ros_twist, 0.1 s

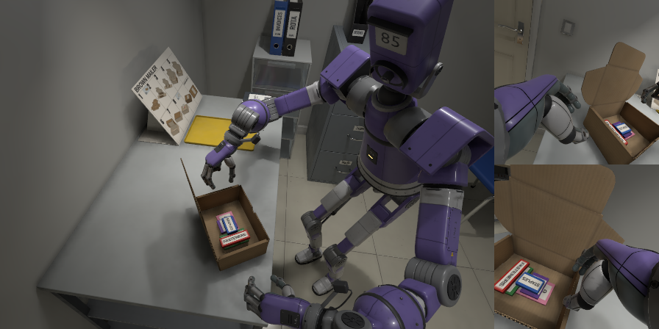R 562 -110 136, 1 26 -96, 100 -1 0, 49, tips 15 15 125, 23 78 125, 6 79 126, -10 40 65. L 574 237 141, -6 -81 -59, -97 17 -14, 40, tips 15 -19 125, 22 -75 125, 4 -74 125, -13 -75 122. Base. Camera 740 446 805, -31 -63 -71, -92 39 4

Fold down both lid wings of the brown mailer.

right_twist: {linear: {x: -0.003, y: -0.205, z: 0.044}, angular: {x: 0.65, y: -0.01, z: -0.04}}
right_gripper: {position: 0.049}
right_thumb: {thumb_x: 0.000, thumb_y: 0.000, thumb_z: 0.000}
right_index: {index_x: 0.000, index_y: 0.000, index_z: 0.000}
right_middle: {middle_x: 0.000, middle_y: 0.000, middle_z: 0.000}
right_ring: {ring_x: 0.000, ring_y: 0.000, ring_z: 0.000}
left_twist: {linear: {x: 0.050, y: -0.027, z: 0.035}, angular: {x: -0.05, y: 0.09, z: 0.13}}
left_gripper: {position: 0.040}
left_thumb: {thumb_x: 0.000, thumb_y: 0.000, thumb_z: 0.000}
left_index: {index_x: 0.000, index_y: 0.000, index_z: 0.000}
left_middle: {middle_x: 0.000, middle_y: 0.000, middle_z: 0.000}
left_ring: {ring_x: 0.000, ring_y: 0.000, ring_z: 0.000}
cmd_vel: {linear: {x: 0.000, y: 0.000}, angular: {z: 0.00}}
